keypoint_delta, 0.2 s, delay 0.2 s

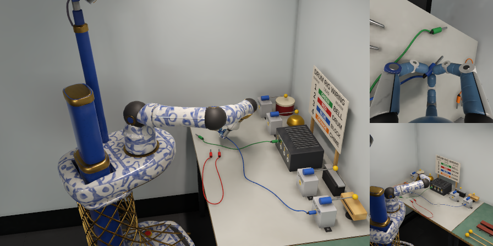R 110 1142 1734, -50 78 38, 24 -30 92, 11, tips 0 -15 132, 10 6 130, -12 8 132. Base. Camera 1188, -3 53 85, 100 6 0

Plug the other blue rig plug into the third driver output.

R512480476514500522519503512t500503498i500500500m501497498 B500500500
